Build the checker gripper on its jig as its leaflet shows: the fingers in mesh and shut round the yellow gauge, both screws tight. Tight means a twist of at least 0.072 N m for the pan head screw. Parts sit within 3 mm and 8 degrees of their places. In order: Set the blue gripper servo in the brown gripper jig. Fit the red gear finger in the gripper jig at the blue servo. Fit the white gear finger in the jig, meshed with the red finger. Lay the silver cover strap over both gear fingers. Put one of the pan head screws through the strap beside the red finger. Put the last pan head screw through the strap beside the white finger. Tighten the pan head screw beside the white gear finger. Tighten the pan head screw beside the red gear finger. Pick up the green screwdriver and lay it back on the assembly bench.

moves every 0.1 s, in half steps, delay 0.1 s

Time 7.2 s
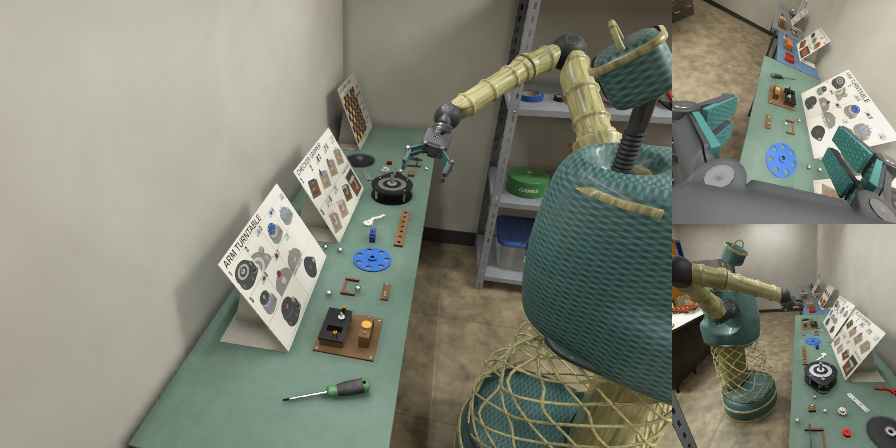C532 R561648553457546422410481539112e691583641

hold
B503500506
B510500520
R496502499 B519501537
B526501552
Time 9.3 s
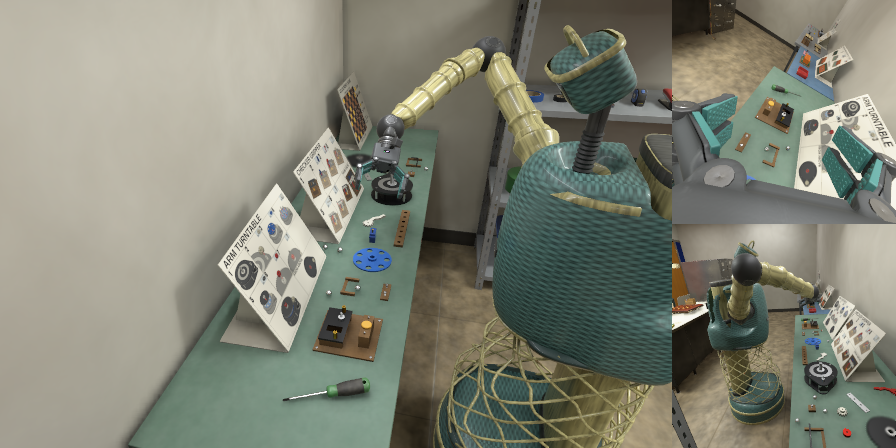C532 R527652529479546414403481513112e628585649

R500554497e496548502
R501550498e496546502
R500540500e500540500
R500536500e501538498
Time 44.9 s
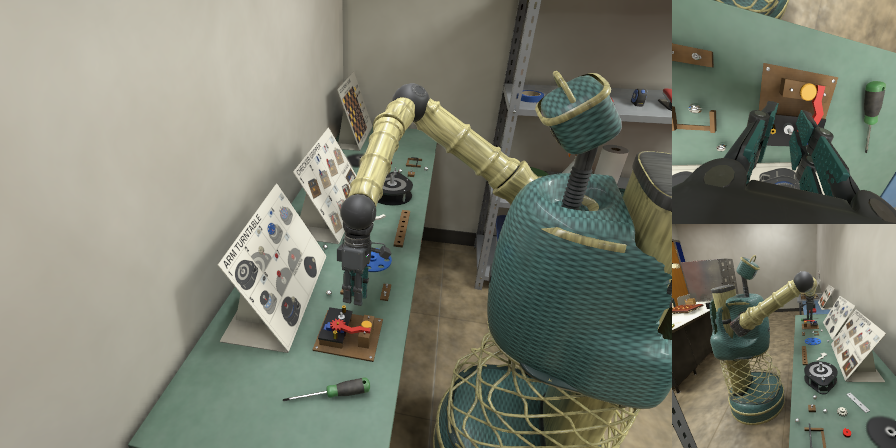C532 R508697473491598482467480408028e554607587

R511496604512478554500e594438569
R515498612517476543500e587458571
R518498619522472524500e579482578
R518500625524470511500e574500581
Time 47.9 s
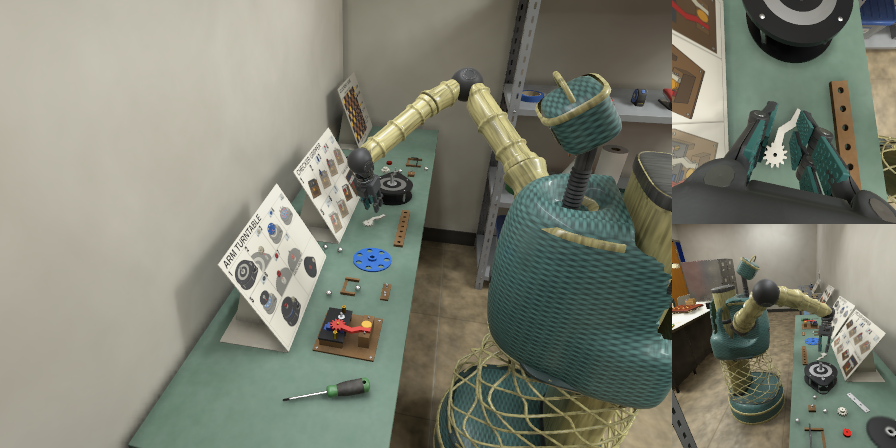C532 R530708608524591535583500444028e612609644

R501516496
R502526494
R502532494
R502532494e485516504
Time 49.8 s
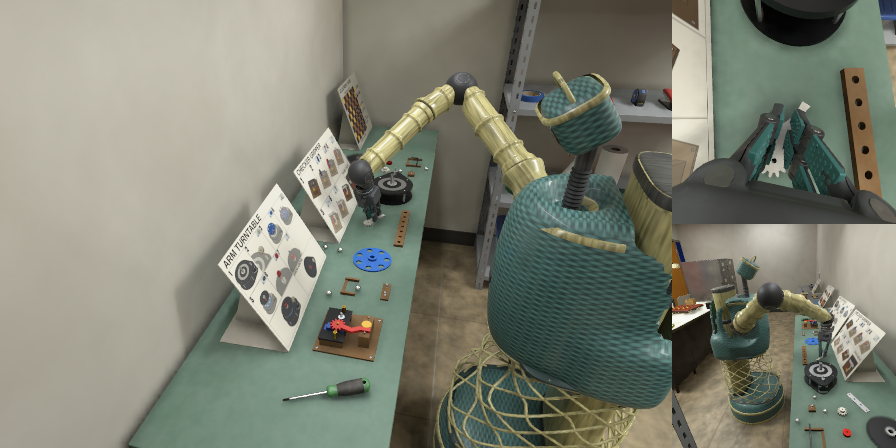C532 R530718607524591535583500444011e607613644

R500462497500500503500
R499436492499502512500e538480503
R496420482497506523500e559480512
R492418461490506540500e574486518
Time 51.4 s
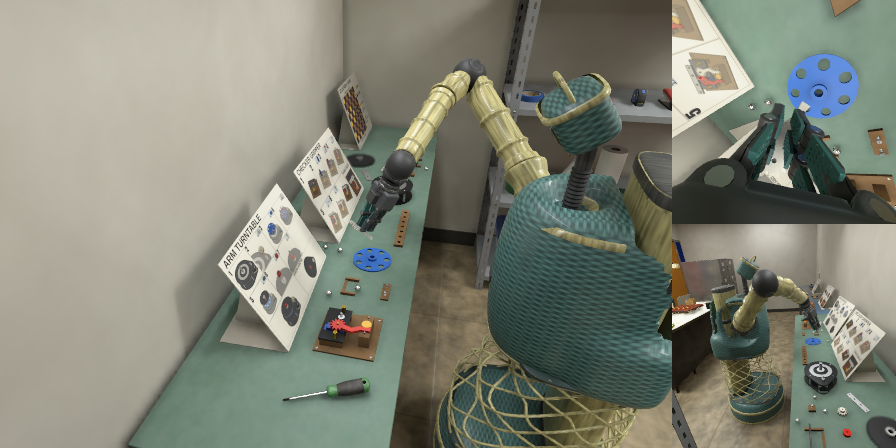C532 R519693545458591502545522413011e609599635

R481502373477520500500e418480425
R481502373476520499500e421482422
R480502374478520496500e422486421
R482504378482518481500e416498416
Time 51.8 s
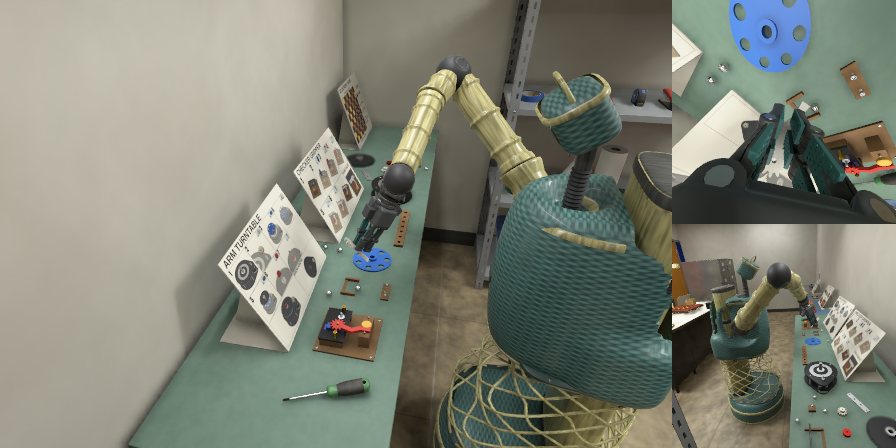C532 R515693518458591494530508405011e591593619

R483504387488518463500e409516418
R486504399496516449500e399534418
R489504409502514438500e393550416
R493506414506512432500e393558406
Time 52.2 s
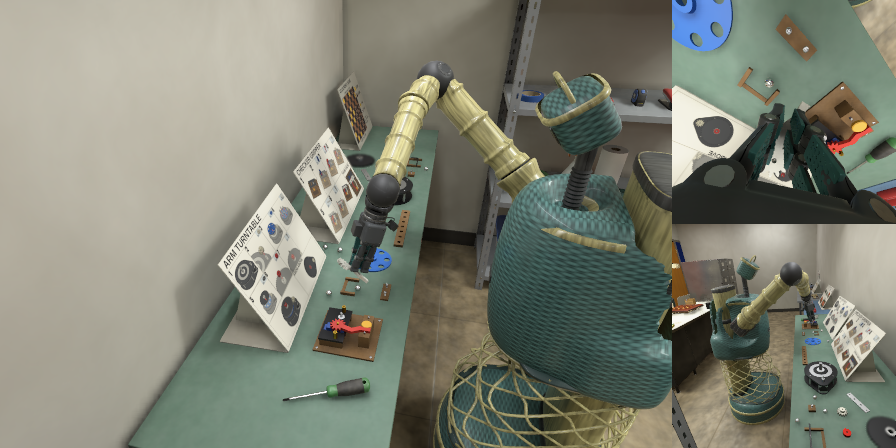C532 R511693494479597491517495402011e572595601

R493508417509510432500e399564395
R492510418512508441500e409562391
R492514424512506451500e423558396
R496524436509506464500e444548415
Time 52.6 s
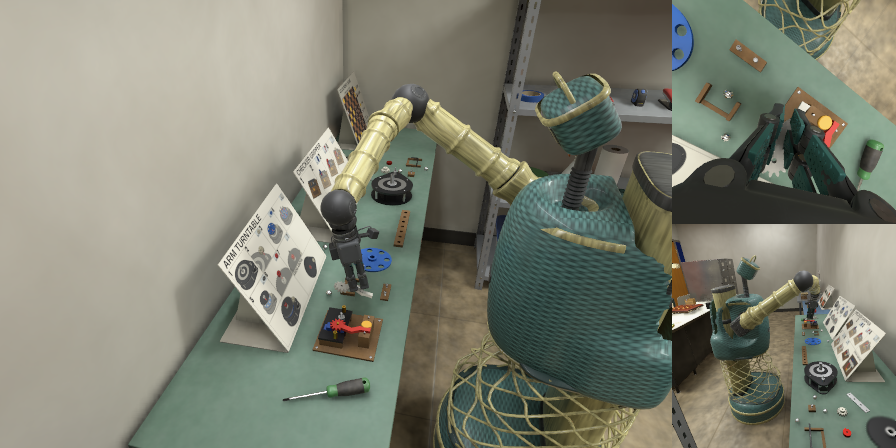C532 R509694476525597497506495400011e551608580

R495534454506506479500e462538438
R498534476504504491500e477528467
R499524492
R501514498
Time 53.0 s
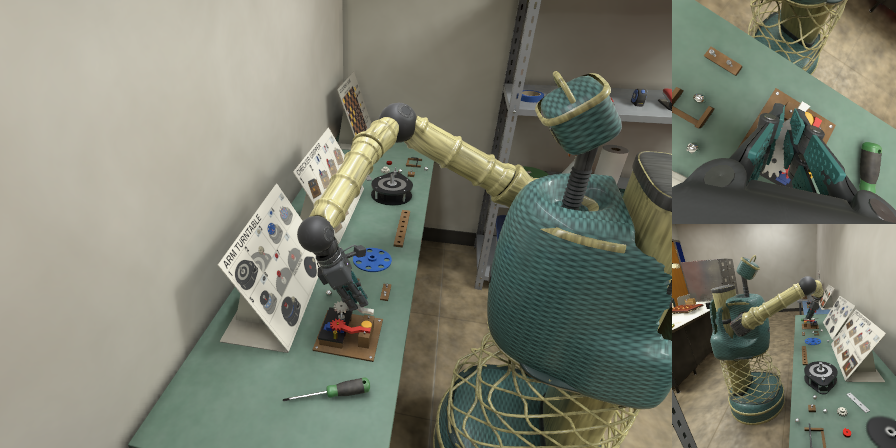C532 R508700466543590501502500400011e542617566

hold
hold
hold
hold
R500500500
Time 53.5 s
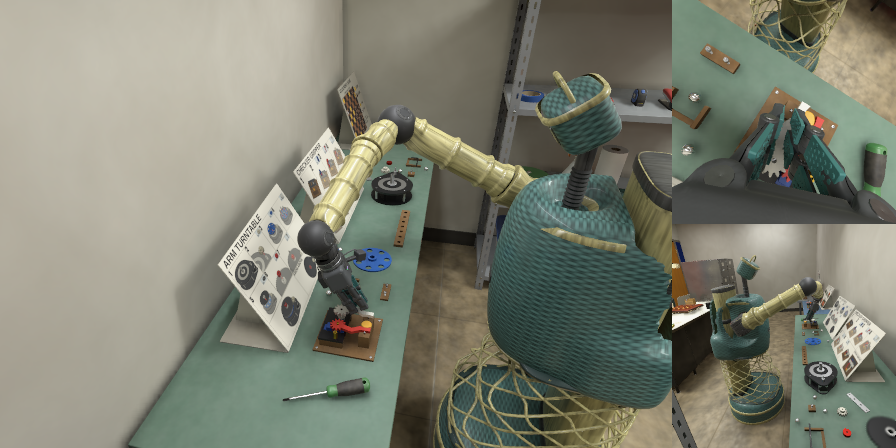C532 R508702466542591501502500400011e542617566

R500504500499500502500
R500506500
R500506500
R500506500
hold
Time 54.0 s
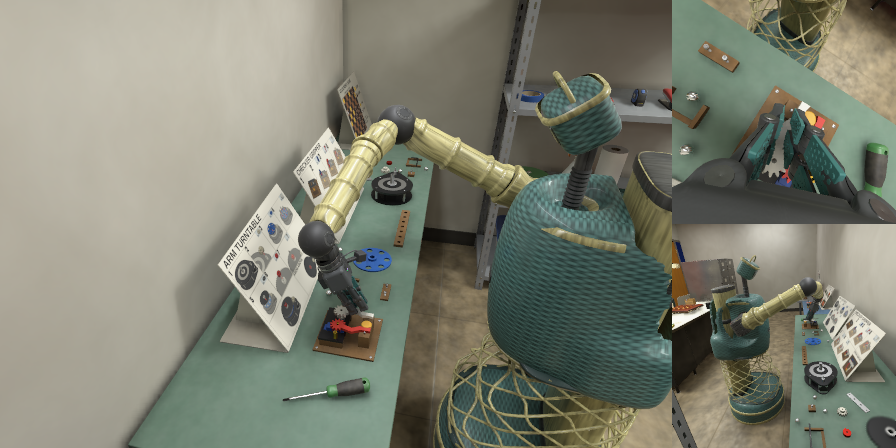C532 R508703466542591500502500400011e542617566

R500502500
R500502500
hold
R501504498
hold
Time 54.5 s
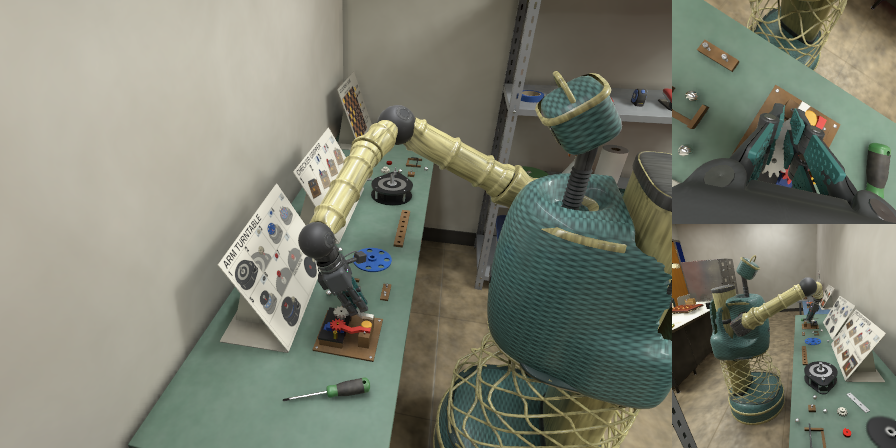C532 R508703466541591501502500400011e542617566

R500500500
hold
hold
hold
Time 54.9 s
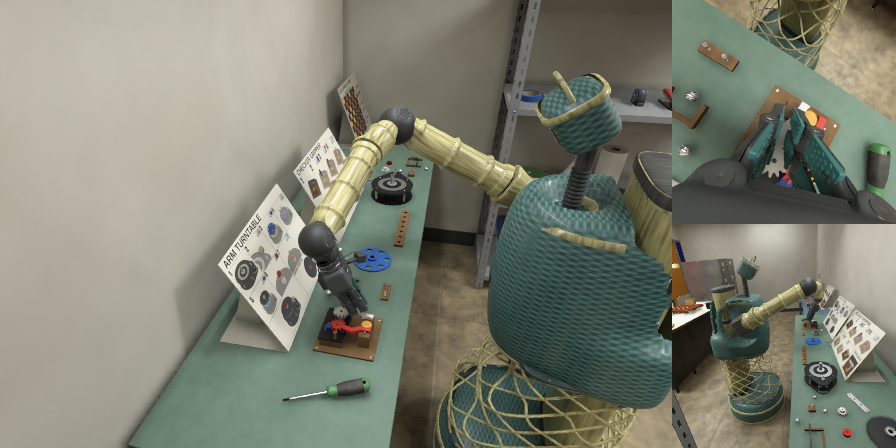C532 R508703466542591501502500400011e542617566

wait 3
R501502498
R501504498
R500506500
R500510500
R500514500
R501510498
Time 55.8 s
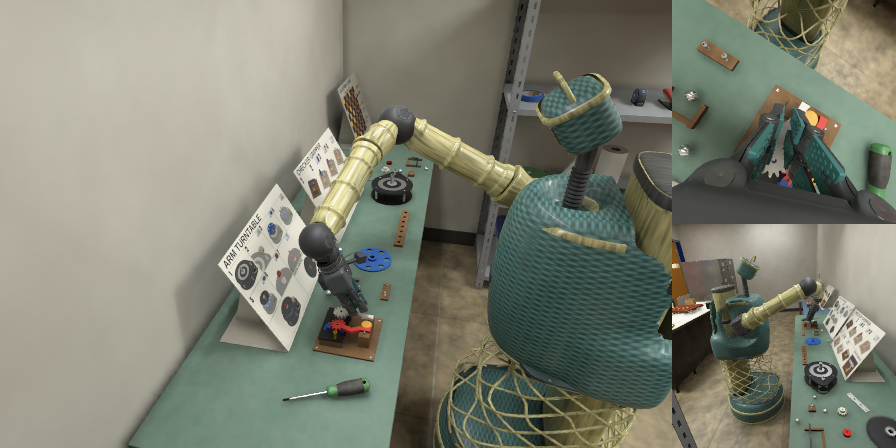C532 R508705466542591501502500400011e541618566

R501508498
R501508498
R500508500
R500506500
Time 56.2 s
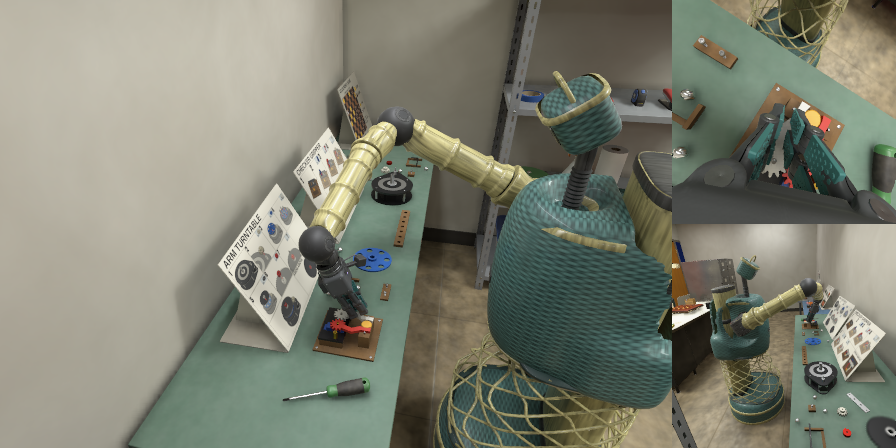C532 R508706466542591501502500400011e541618566

R500506500
hold
R500500500
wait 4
R500500500500500500510
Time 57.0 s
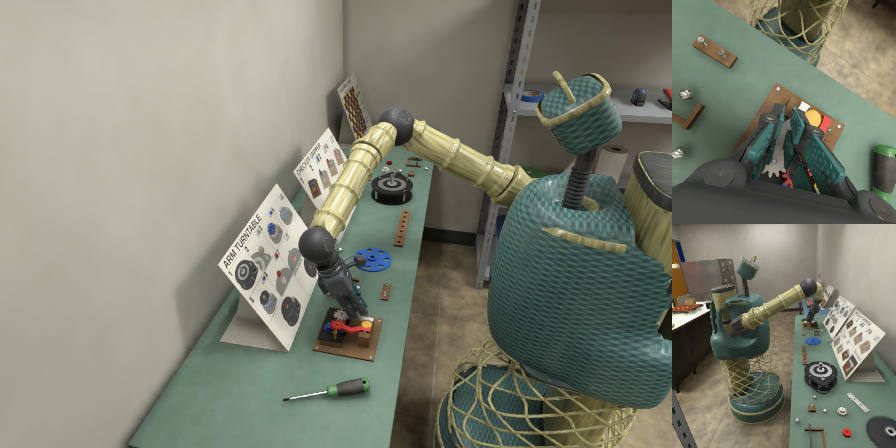C532 R508707466542591500502500400011e541618566

R500500500500500500507
hold
hold
R500492500
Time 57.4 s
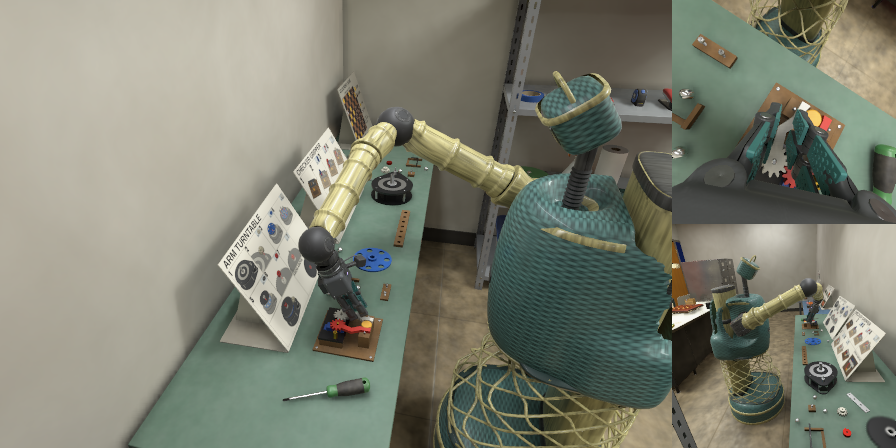C532 R508707466542591500502500400019e541618566

R500474500
R502460511498498503517
R502456537494496511500e528470546
R504464564492494524500e545462579
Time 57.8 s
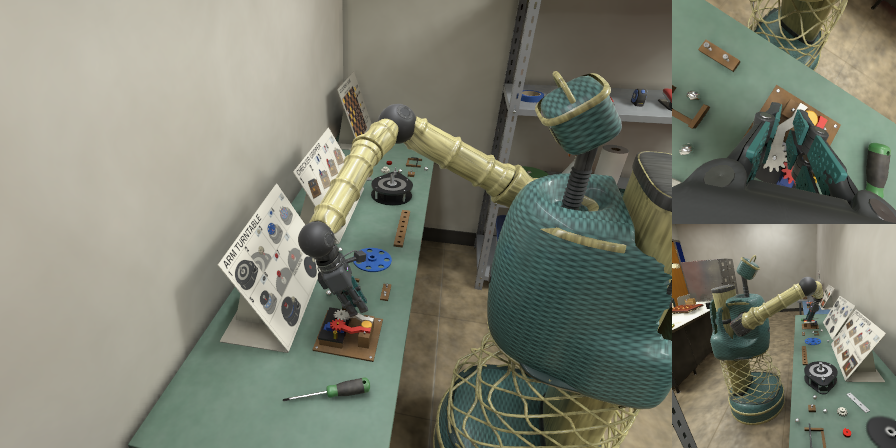C532 R508701468540592500503498400032e544614570

R504480584489490544500e567448606
R503492588488488559500e586440615
R502496587488488566500e599436608
R501498584492488567500e604438594
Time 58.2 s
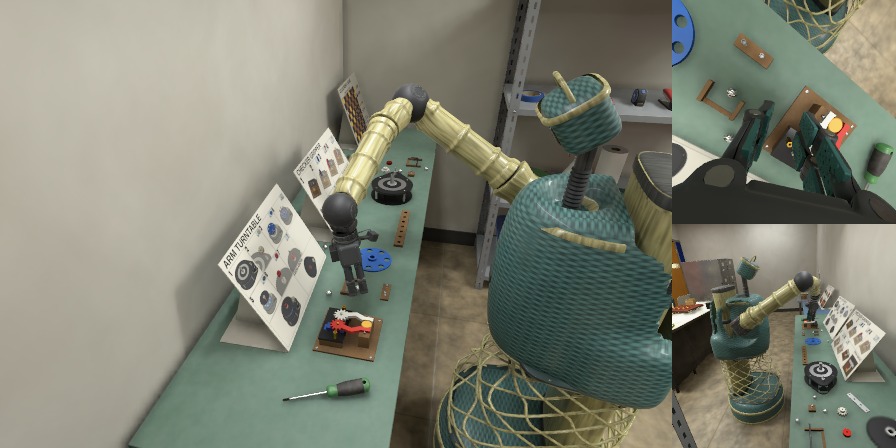C532 R509697484512599495511494401036e556605588

R503498588495488566500e607442581
R505496596501486558500e602454575
R509496610510482540500e592476577
R509500620516480522500e582496580
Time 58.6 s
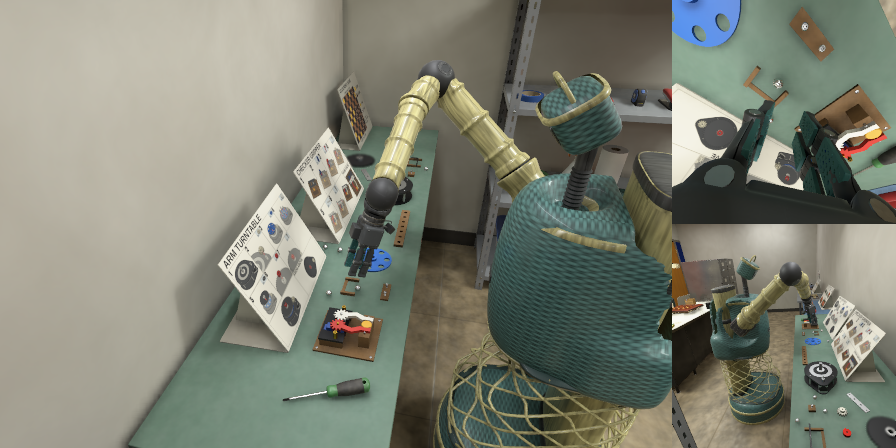C532 R509697503466594490523498403036e578593606

R508500624520480510500e575510580
R509500627525478504500e573516576
R509500627524478501500e574520571
R509500627526478499500e574522568
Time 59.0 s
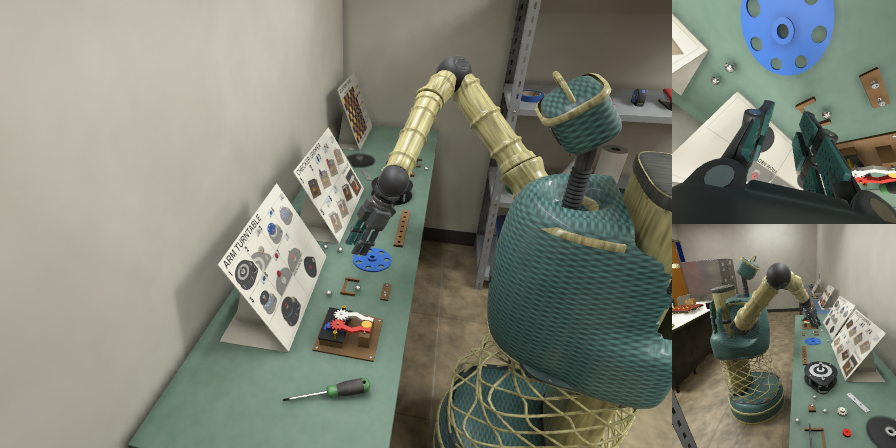C532 R512697533457590496540516410036e600596628

R509500627527478498500e574524564
R509500627525478497500e575528560
R509500627525476497500e576530555
R509500630526476495500e574530551
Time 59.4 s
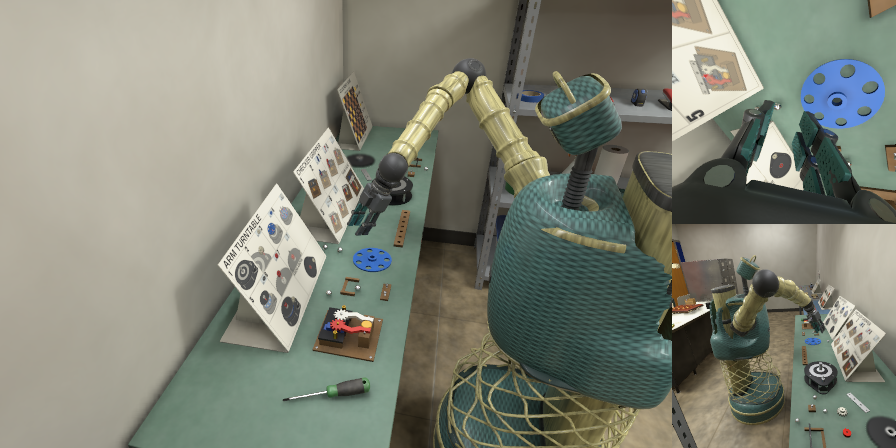C532 R514697556457590503553528420036e613601639

R510500628526476495500e572534547
R509500627528476493500e570536543
R509500627526476492500e569536538
R509500627524476491500e566538535
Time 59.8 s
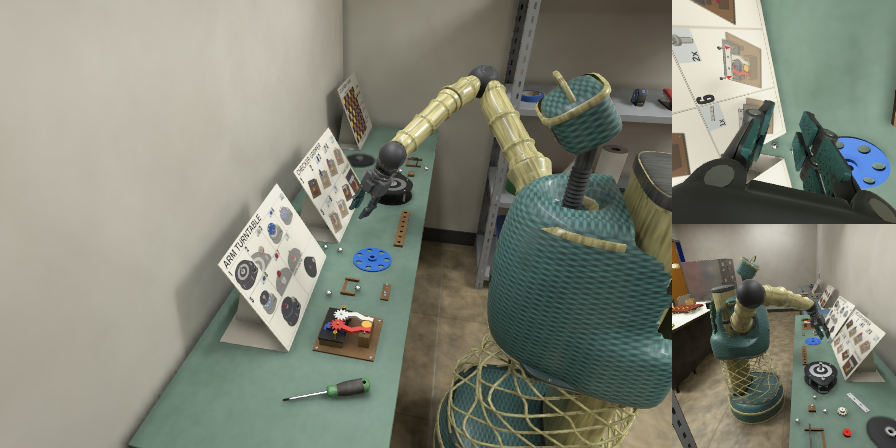C532 R517697587458590513570540441036e633612652

R509498630524476491500e564538531
R510498628524476491500e559538528
R510498628524476491500e555540524
R510498628523476490500e554536521
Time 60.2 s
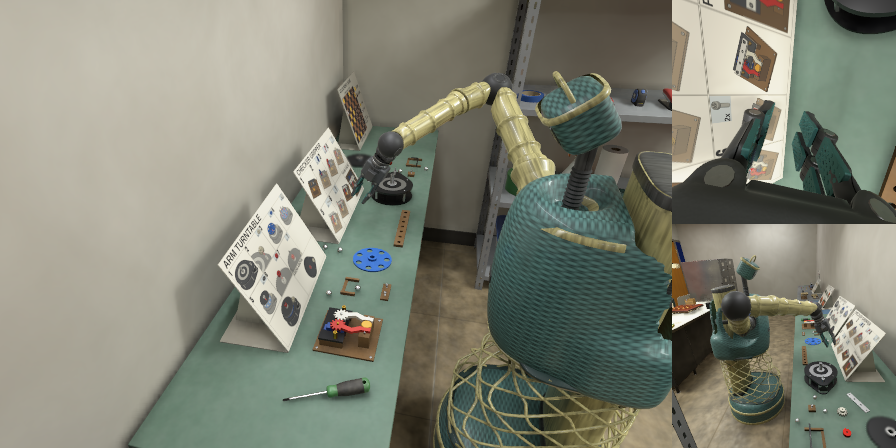C532 R519697611460590519580544459036e644619657

R510500628521478489500e547536518
R509500630521478489500e541536516
R509500630522478487500e538534513
R509498630521478489500e533528510
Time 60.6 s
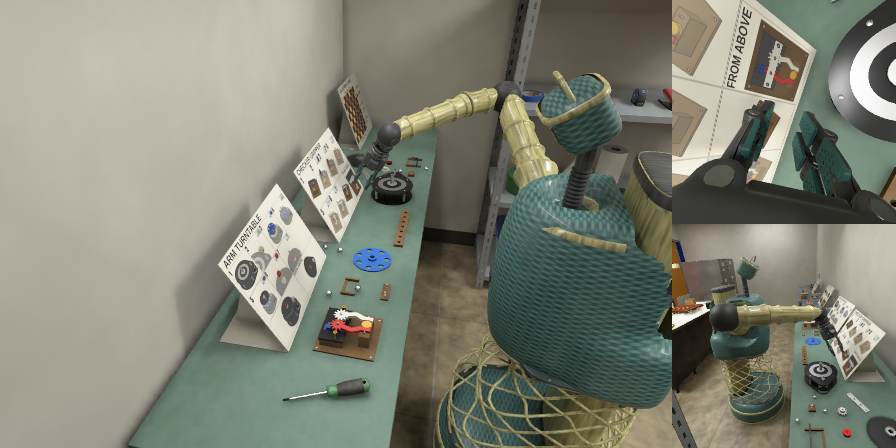C532 R521697639463589525589542482036e655627662

R510498628521480489500e528528509
R510496628521482486500e517522508
R510498628519484479500e499504502
R512498627519486472500e481484495
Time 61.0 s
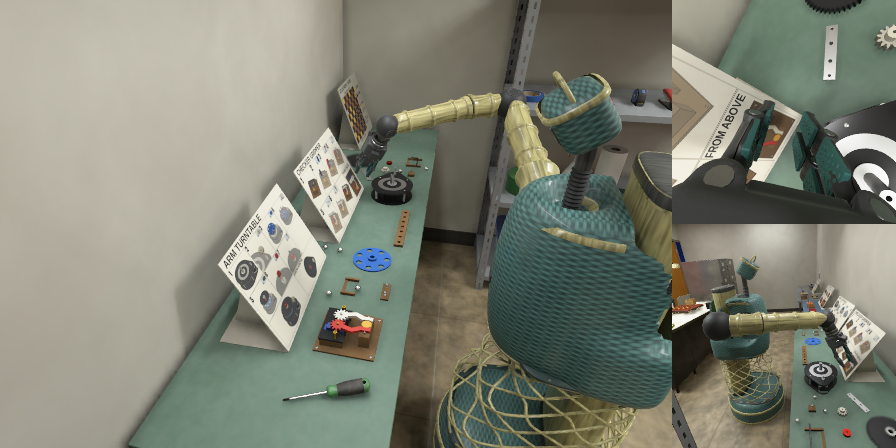C532 R524697669467588533594534504036e661634664

R513500625518488466500e462472491
R512504620514490465500e452472491
R509512610509490469500e450480492
R508524589507492475500e458492496
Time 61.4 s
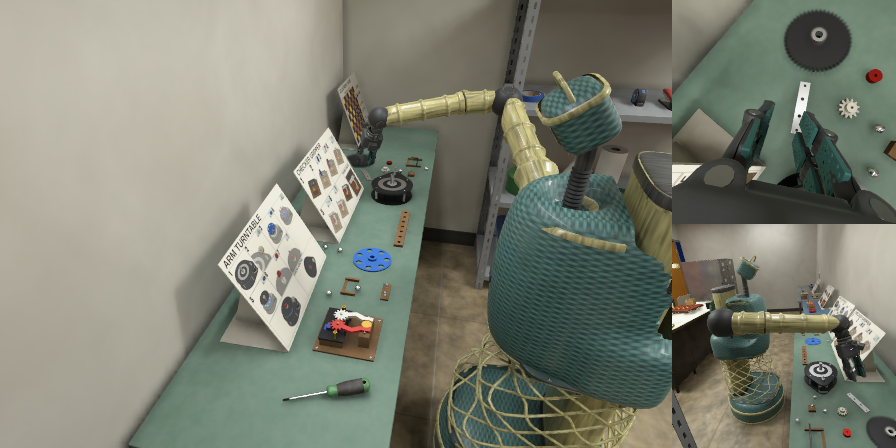C532 R526698693482590539598513515036e656630663

R505534559504494485500
R503536532503496492500
R502530514
R500518503
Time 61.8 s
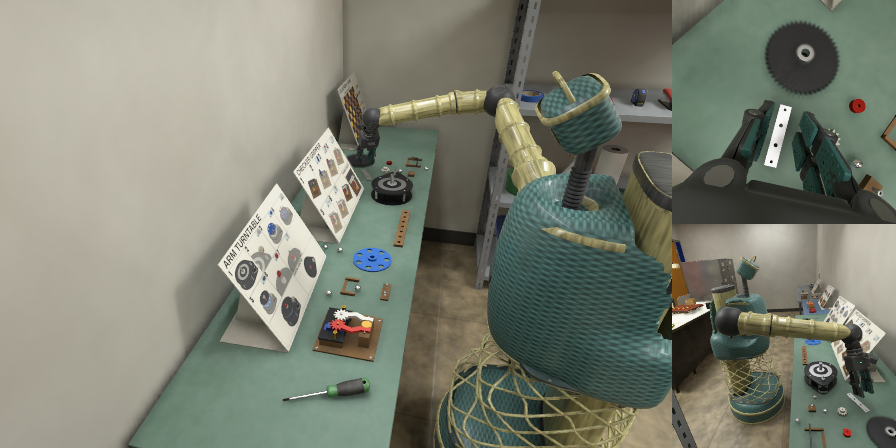C532 R528705707491591540598501520036e649630663

hold
R500500497
hold
hold
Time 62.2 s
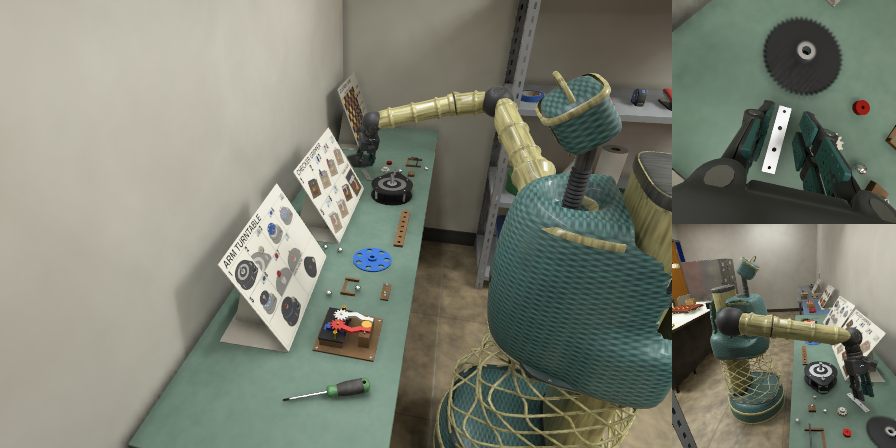C532 R527708707491591541598500520036e649631663

hold
R500506497
R501516496
R502526494501498498500
R502532494
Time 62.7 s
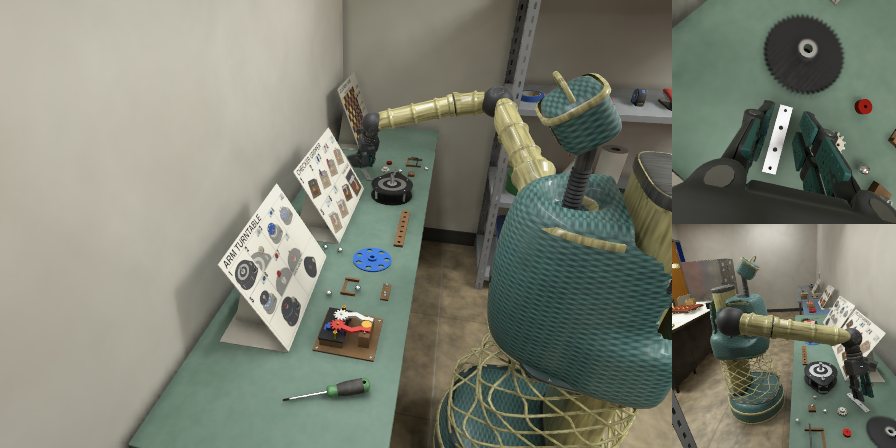C532 R527709707491591541598500520036e648631663

R502532494
R501526496500500500492e499514504
R500518497
R500512497
